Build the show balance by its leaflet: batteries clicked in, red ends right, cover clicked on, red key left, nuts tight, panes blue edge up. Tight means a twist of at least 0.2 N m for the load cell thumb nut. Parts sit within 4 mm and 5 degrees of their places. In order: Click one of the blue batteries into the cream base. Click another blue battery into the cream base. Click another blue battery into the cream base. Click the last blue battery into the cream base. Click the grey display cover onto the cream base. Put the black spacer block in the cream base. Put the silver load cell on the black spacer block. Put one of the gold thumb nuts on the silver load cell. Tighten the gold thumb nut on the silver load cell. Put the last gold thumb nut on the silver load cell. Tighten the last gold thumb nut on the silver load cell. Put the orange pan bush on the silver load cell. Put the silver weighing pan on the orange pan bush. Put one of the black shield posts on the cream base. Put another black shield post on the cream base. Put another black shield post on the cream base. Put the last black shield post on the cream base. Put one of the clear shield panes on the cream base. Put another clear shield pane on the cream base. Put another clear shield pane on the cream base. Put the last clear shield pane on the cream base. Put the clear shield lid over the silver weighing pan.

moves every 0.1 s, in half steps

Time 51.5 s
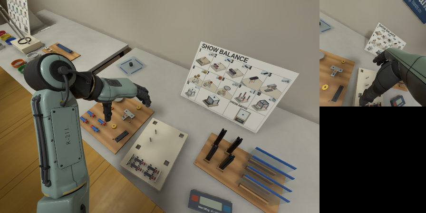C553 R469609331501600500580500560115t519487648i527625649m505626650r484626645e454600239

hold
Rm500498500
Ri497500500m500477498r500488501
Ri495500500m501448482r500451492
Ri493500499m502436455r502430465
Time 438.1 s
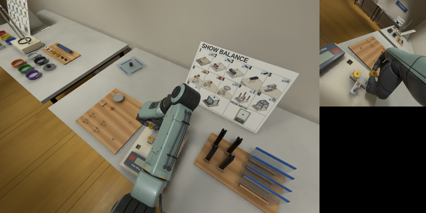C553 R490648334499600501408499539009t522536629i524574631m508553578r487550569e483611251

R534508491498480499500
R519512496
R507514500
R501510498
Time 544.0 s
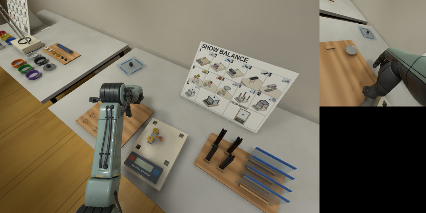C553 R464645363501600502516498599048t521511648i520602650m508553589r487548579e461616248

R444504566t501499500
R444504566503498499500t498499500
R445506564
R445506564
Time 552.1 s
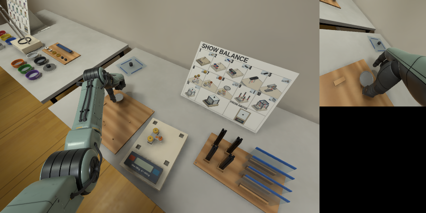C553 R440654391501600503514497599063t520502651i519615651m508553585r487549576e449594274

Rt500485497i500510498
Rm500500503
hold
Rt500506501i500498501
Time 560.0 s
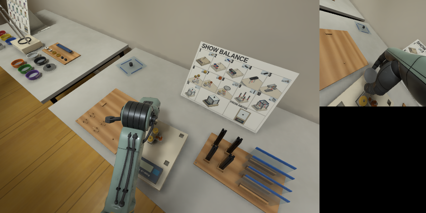C553 R486641337501600503514497599034t519519649i520592650m508554578r487550569e467623232

R542498453
R543500451
R540502452
R533502459
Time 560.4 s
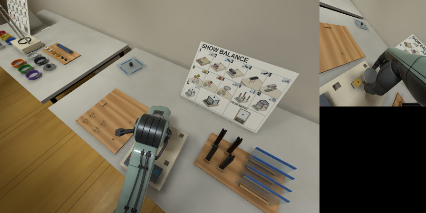C553 R495641327501600503514497599034t519519649i520592650m508554578r487550569e469625225

R526502471
R516508482
R508512491
hold
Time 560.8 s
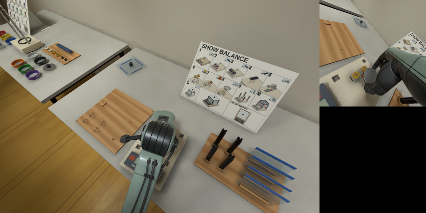C553 R499642323501600503514497599034t519519649i520592650m508554578r487550569e469626221

hold
hold
R500500500
R500502500
hold
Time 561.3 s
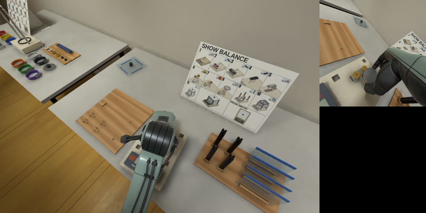C553 R499643323501600503514497599034t519519649i520592650m508554578r487550569e469626221

R503502499
hold
R500502500
R500502500
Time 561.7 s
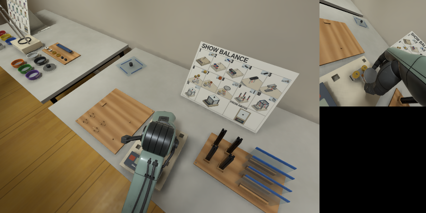C553 R499643323501600503514497599034t519519649i520592650m508554578r487550569e469626221

R500502500
R500502500
R500502500
R500502500
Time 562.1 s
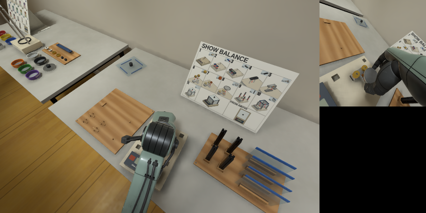C553 R499644323501600503514497599034t519519649i520592650m508554578r487550569e469626221

R500504500
hold
R500500500
R500498500
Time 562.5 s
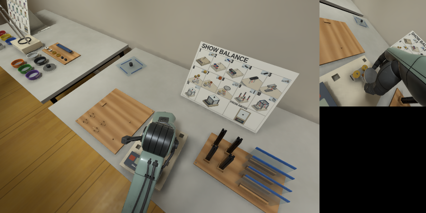C553 R499644323501600503514497599035t519519649i520592650m508554578r487550569e469626221

hold
hold
hold
hold
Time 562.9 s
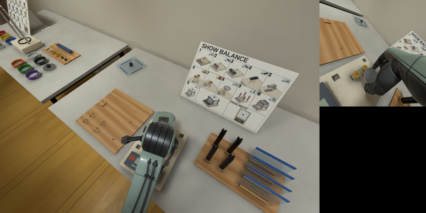C553 R499644323501600503514497599035t519519649i520592650m508554578r487550569e469626221

hold
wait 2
R498500499
hold
R500502500
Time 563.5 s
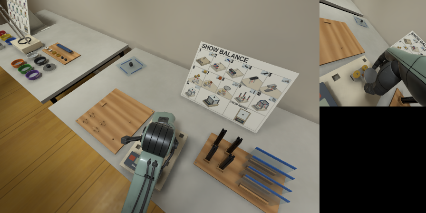C553 R499644323501600503514497599035t519519649i520592650m508554578r487550569e468626221

hold
R500502500
hold
R500502500
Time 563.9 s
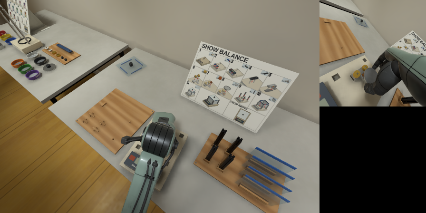C553 R499644323501600503514497599035t519519649i520592650m508554578r487550569e468626221

R500502500
R500502500
R500502500
R500502500
